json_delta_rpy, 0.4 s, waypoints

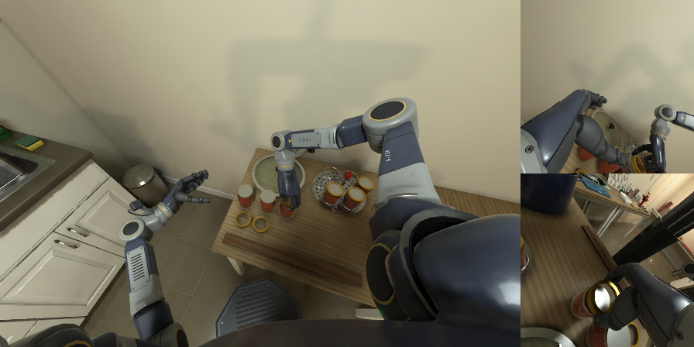R 420 -214 132, 0 0 -100, -100 1 0, 63, tips 15 8 124, 24 85 125, 6 86 125, -10 43 56, -22 42 51. L 480 91 235, 4 -100 -7, -100 -4 0, 96, tips 15 12 123, 21 -106 124, 4 -106 126, -12 -107 122, -27 -103 103. Base. Camera 107 -18 742, 60 -14 -79, -23 -97 0

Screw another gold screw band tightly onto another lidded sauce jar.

{"right": {"position": {"x": -2.6, "y": -0.3, "z": -21.5}, "rotation": {"roll": -0.9, "pitch": 0.3, "yaw": 0.0}, "grip": 0.50, "thumb": {"thumb_x": 2.1, "thumb_y": 36.0, "thumb_z": -6.9}, "index": {"index_x": -2.1, "index_y": -20.0, "index_z": -2.0}, "middle": {"middle_x": 0.0, "middle_y": -18.7, "middle_z": -3.9}, "ring": {"ring_x": -0.2, "ring_y": 0.3, "ring_z": -0.1}, "little": {"little_x": 0.7, "little_y": -0.9, "little_z": 0.5}}, "left": {"position": {"x": 0.0, "y": -0.1, "z": 0.0}, "thumb": {"thumb_x": 0.6, "thumb_y": 0.9, "thumb_z": 0.0}, "index": {"index_x": -0.1, "index_y": 0.5, "index_z": 0.6}, "middle": {"middle_x": 0.1, "middle_y": -0.2, "middle_z": 0.0}, "ring": {"ring_x": 0.1, "ring_y": 0.3, "ring_z": -0.4}, "little": {"little_x": -0.7, "little_y": -0.7, "little_z": -0.3}}}
